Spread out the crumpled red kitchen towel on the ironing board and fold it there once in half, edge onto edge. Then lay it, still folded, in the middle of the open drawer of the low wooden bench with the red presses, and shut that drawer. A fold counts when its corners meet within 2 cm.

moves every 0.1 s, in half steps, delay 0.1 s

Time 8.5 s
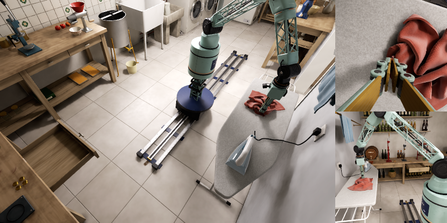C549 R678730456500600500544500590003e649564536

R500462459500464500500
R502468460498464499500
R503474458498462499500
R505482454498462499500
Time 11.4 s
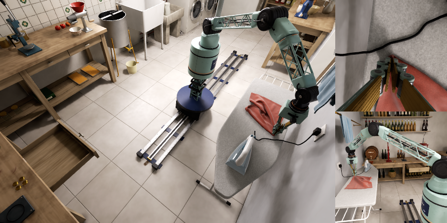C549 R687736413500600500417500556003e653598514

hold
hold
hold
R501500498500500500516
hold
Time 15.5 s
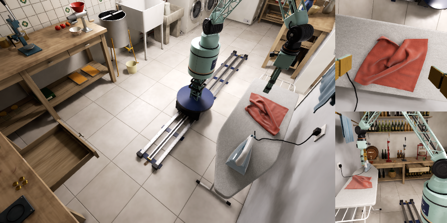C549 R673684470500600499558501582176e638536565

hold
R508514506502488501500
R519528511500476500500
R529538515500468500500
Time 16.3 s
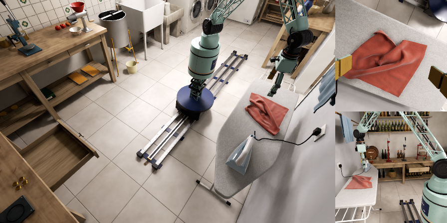C549 R679693474499600500533500595176e643539562

R530542517501464498500
R530542517499464497500
R528538516499464497497
R528538516498464499500
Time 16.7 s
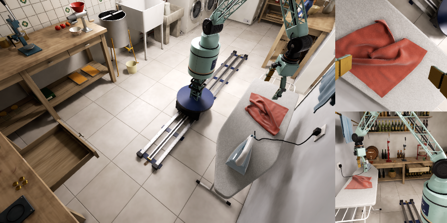C549 R685702477499600500505500600176e648542560

R530542517500464500500
R531542518501464498500
R530540517501462498500
R528540516501462498500
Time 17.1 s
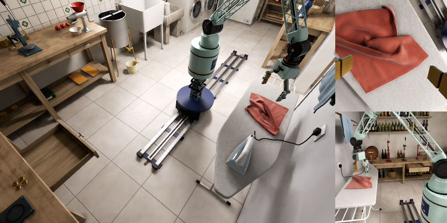C549 R691709481499600500481500598173e654545558

R530540517498464499500
R529540515498464499500
R529540519501464498497
R530542517501464498500
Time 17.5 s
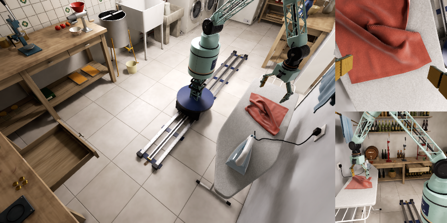C549 R698719484499600500451500587173e659549556

R528542516501464498500
R526540516499464497500
R523548512499468497500
R516562509500482500500
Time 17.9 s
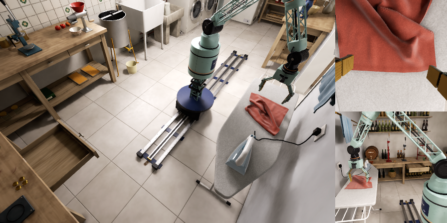C549 R704728488500600500429500571170e665554554

R509572504500494500500
R504562502
R500540500
R498518499
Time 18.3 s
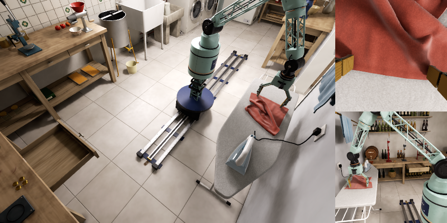C549 R706742489499600501423499564170e670562548

hold
hold
hold
R512504523500500500500
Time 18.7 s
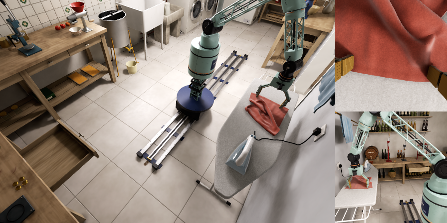C549 R706743489500600500423500564171e671563547

R528504545
R541504566500498500500
R549504573500496500500
R549504578500496500500
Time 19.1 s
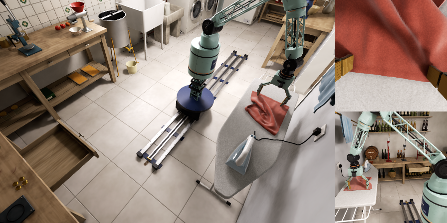C549 R711743496500600500423500564171e674561552

R549504578502496501500
R549504578
R550504576503496499500
R549504578
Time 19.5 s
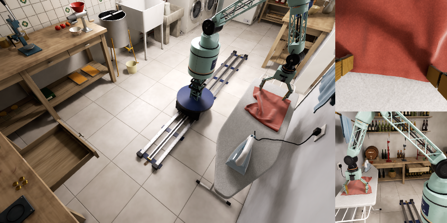C549 R720743510499600499421500562171e682558561

R548504575503496499500
R544504569
R538504558503498499500
R524504536
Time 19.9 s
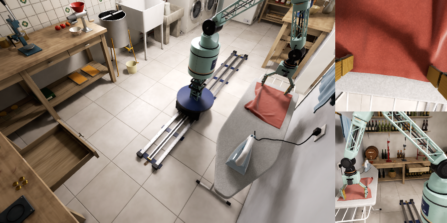C549 R731743527499600499420500560171e690557569

hold
hold
hold
R499482502
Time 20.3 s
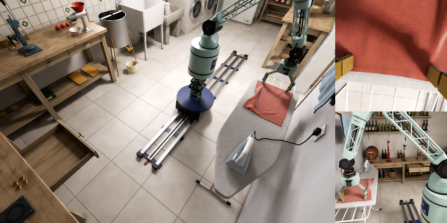C549 R734743531500600499419500559171e692556572

R499456502501500498505
R493430497500504500500
R487420490500512500500
R479428484502524501500
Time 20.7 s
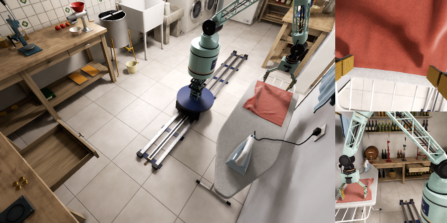C549 R734735531500600499420501560170e687551575

R472440479502532501500
R470450474502538501500
R468452473502538501500
R466452472501538503500
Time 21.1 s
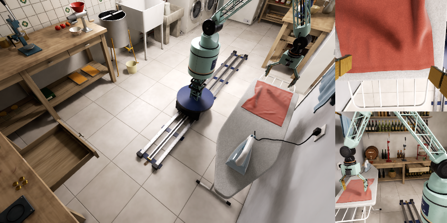C549 R728722527501600500435501576176e678543579

R465452474501538503500
R468452473499536502500
R465452474499536502500
R467452475501538503500
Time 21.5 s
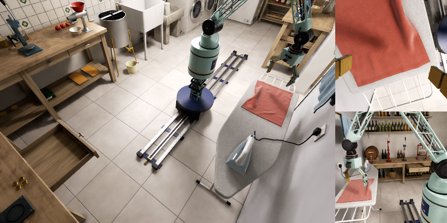C549 R721711521501600500458500591176e669538580

R465452474501538503500
R468452473499536502500
R468452473499536502500
R467452475501536503500
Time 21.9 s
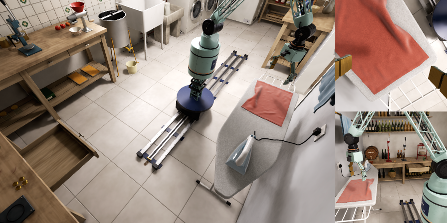C549 R714701516501600500486500599176e662533582

R468454473501536503500
R465452474499538502500
R465452474499538502500
R465452474500536500500
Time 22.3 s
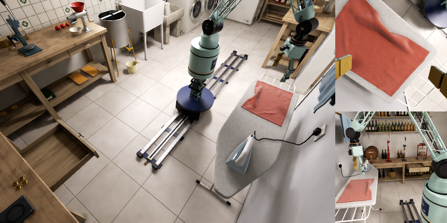C549 R708692511500600500510500600176e655530584

R468454473502536501500
R468454473501536503500
R468454473499536502500
R468456478499534502500
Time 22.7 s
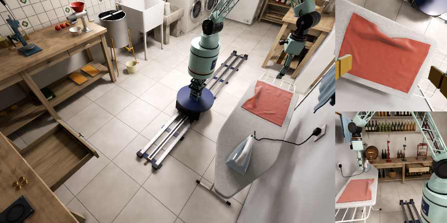C549 R700680504501600500541499591176e648527586

R474462480499528502500
R486480487501516503500
hold
R500500500499500502500
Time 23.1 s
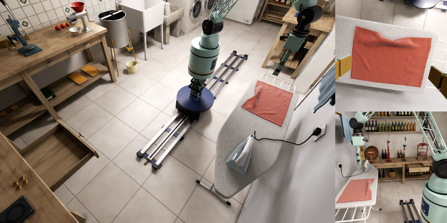C549 R694672501501600500558499581176e644525587

hold
R498504499500500500483
R483522488500500500500
R468544479500500500460
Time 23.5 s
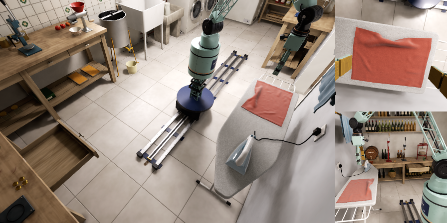C549 R694673501500600500558500581176e644525587

R454562471500500500460
R446570468500500500460
R443572466498500499460
R443574466497500501460
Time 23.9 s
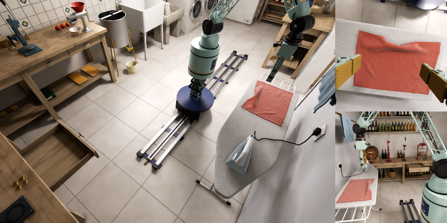C549 R687682496500600501558499581143e643529579

R443574466497500501464
R443574465497500501460
R443572465497500501469
R445574465497500501460
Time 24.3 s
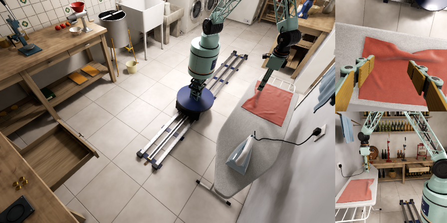C549 R673700488501600501558499581078e641535567

R443574466497500501473
R443574466497500501465
R446574468
R454578471
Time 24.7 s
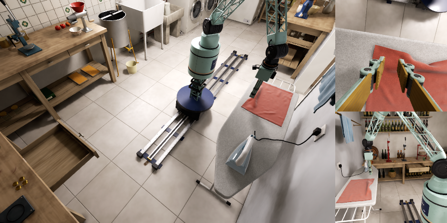C549 R661716481501600502558498581027e637543554

R469582482497500503500
R486580492
R498562499
R500538500
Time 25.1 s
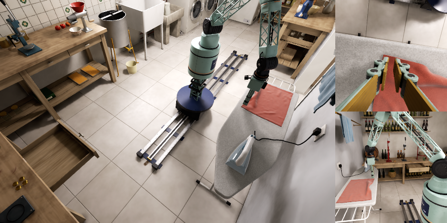C549 R654733476501600502558498581014e636553542

R500516500
hold
hold
hold
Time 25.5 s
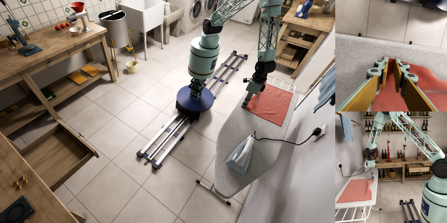C549 R654738476500600500558500581014e637556540

R492504492500494500500
R486504487500488500500
R481504483500486500500
R481504483500486500500
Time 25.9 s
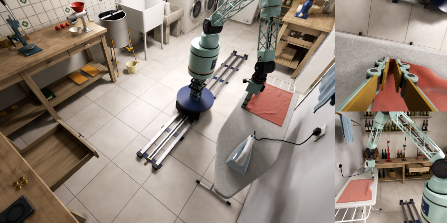C549 R653738475500600500555500584014e636556539

R488504488
hold
hold
R500482500499500502506
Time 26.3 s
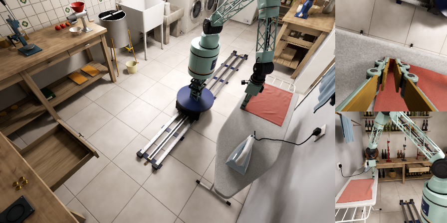C549 R651738473500600501549499587014e634557538

R502456501500500500523
R509424508
R520408513500502500535
R542406525
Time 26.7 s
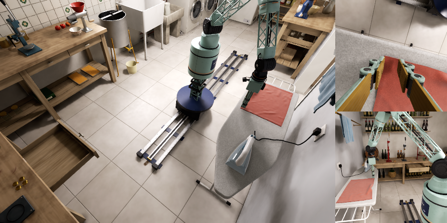C549 R651729473500600500550500587037e633551544

R557412534502504501540
R566418539502504501500
R567418542502504501537
R569418541503504499500
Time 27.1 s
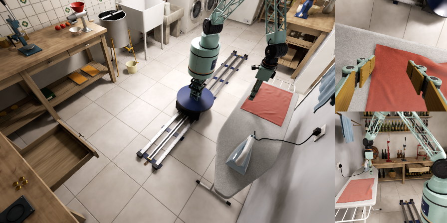C549 R662710480500600499552501586086e637540558

R569418541503506499540
R568418540
R568418540504504500537
R568418540504504500500
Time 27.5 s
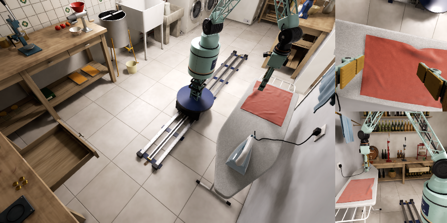C549 R676693488500600498555502584135e641532572

R566420539503506499532
R559430534
R547444527503502497500
R526470516
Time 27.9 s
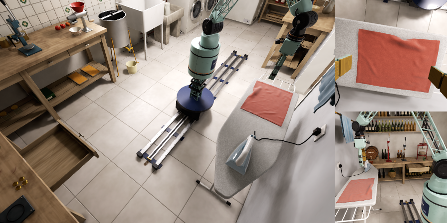C549 R688678495499600498558502582176e643526584

R508490506
hold
hold
R497522507502500501493
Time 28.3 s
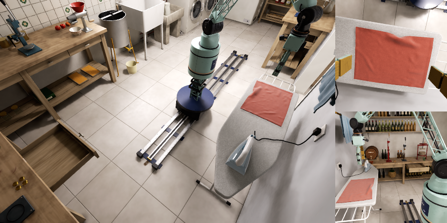C549 R693672498500600499558501581176e644525586

R493548517502500501481
R487576525
R483586530498500499475
R482592531
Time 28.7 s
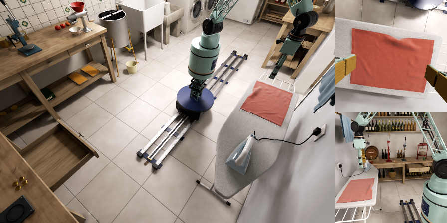C549 R692679500499600500558500582162e645527583

R481592533500500500484
R481594533
R482594531500500500484
R481594533
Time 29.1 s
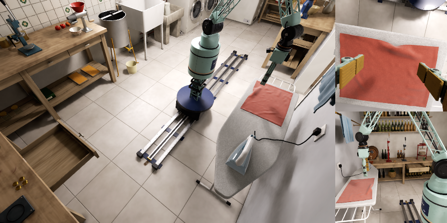C549 R688699507499600500558500581132e648531578

R482592531498500499487
R483594530
R485594524
R492586514
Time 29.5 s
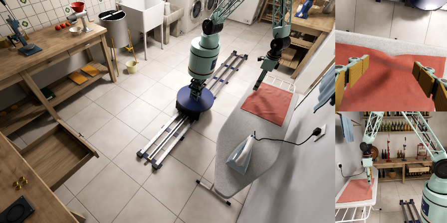C549 R684722514500600500558500581110e653537569

R498572506
R499552502
R497534501501500498511
R491516505
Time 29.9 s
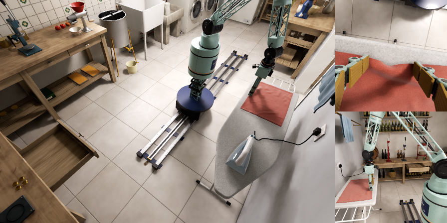C549 R682737516499600500558500581110e659546560

R487510510
R490508509
hold
hold
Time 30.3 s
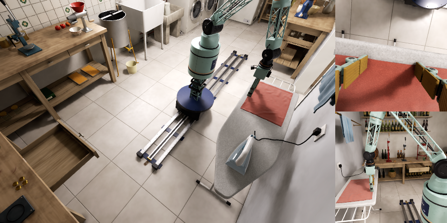C549 R681740517501600500558500581121e658547558

hold
R498486504
R499462502501500503496
R502434490
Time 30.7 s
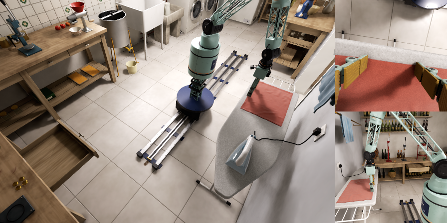C549 R681739517501600500558500581121e657546559

R508422471500500500490
R516434442
R524458414502500501482
R528476399
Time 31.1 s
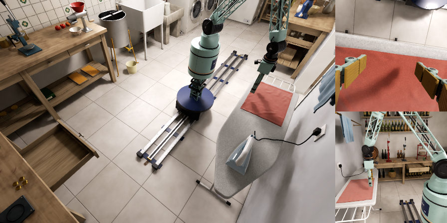C549 R682724512501600499558500581121e653539566

R528480399500500500479
R528478401
R528480399496500500492
R528480399
